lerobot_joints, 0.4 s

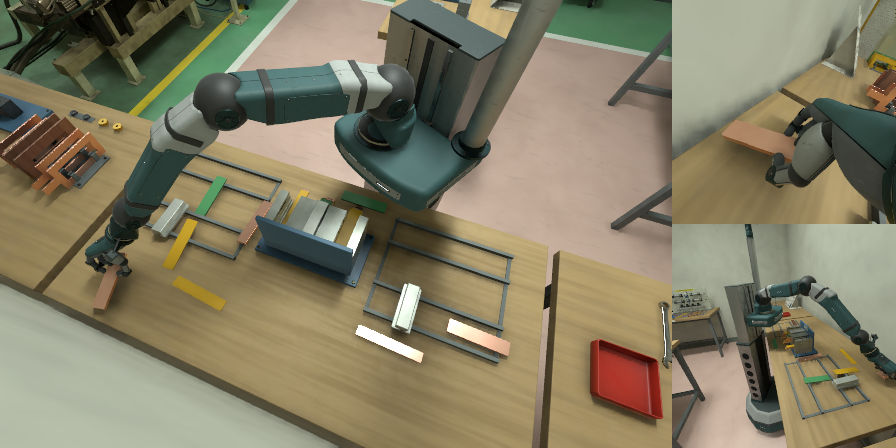R joints 21 72 63 2 39, 777 -246 36, 32 28 -91, 63 -78 -2, 18, tips 16 23 107, 17 68 108, 7 44 67. Torso joints 743. Base. Camera 531 378 842, -32 -38 -87, -76 65 -1
{"j1.pos": 21.4, "j2.pos": 72.0, "j3.pos": 63.2, "j4.pos": 2.0, "j5.pos": 38.5, "grip.pos": 19, "thumb_x.pos": 16.4, "thumb_y.pos": 23.0, "thumb_z.pos": 107.2, "index_x.pos": 17.0, "index_y.pos": 68.1, "index_z.pos": 108.3, "middle_x.pos": 6.5, "middle_y.pos": 43.7, "middle_z.pos": 66.5, "t1.pos": 743.3, "forward.pos": 0.0, "left.pos": 0.0, "turn_left.pos": 0.0}

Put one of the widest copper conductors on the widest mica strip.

{"j1.pos": 21.4, "j2.pos": 70.7, "j3.pos": 64.1, "j4.pos": 2.5, "j5.pos": 38.5, "grip.pos": 3, "thumb_x.pos": 17.6, "thumb_y.pos": 40.0, "thumb_z.pos": 100.2, "index_x.pos": 20.1, "index_y.pos": 50.7, "index_z.pos": 99.2, "middle_x.pos": 6.6, "middle_y.pos": 43.7, "middle_z.pos": 63.1, "t1.pos": 743.5, "forward.pos": 0.0, "left.pos": 0.0, "turn_left.pos": 0.0}
